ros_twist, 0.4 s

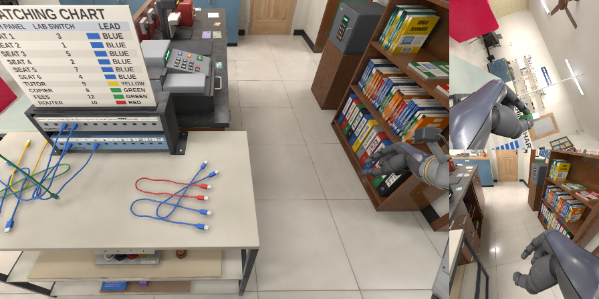R 458 -371 1059, 28 45 -85, 85 -53 0, 15, tips 15 25 124, 15 68 125, 6 43 74, -10 40 66, -22 39 59. L 434 518 1399, 80 -49 35, -55 -83 8, 0, tips 15 -34 125, 16 -54 126, 7 -45 63, -10 -43 56, -22 -42 51. Base. Head 0 47. Camera 112 1 1495, 68 0 -73, 0 -100 0

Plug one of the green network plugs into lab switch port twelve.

right_twist: {linear: {x: 0.000, y: 0.000, z: 0.000}, angular: {x: 0.00, y: 0.00, z: 0.00}}
right_gripper: {position: 0.015}
right_thumb: {thumb_x: 0.000, thumb_y: 0.000, thumb_z: 0.000}
right_index: {index_x: 0.000, index_y: 0.000, index_z: 0.000}
right_middle: {middle_x: 0.000, middle_y: 0.000, middle_z: 0.000}
right_ring: {ring_x: 0.000, ring_y: 0.000, ring_z: 0.000}
right_little: {little_x: 0.000, little_y: 0.000, little_z: 0.000}
left_twist: {linear: {x: -0.001, y: 0.012, z: 0.173}, angular: {x: -0.12, y: -0.19, z: 0.29}}
left_gripper: {position: 0.000}
left_thumb: {thumb_x: 0.000, thumb_y: 0.000, thumb_z: 0.000}
left_index: {index_x: 0.000, index_y: 0.000, index_z: 0.000}
left_middle: {middle_x: 0.000, middle_y: 0.000, middle_z: 0.000}
left_ring: {ring_x: 0.000, ring_y: 0.000, ring_z: 0.000}
left_little: {little_x: 0.000, little_y: 0.000, little_z: 0.000}
cmd_vel: {linear: {x: 0.000, y: 0.000}, angular: {z: 0.000}}
head: {pan: 0.00, tilt: 0.00}
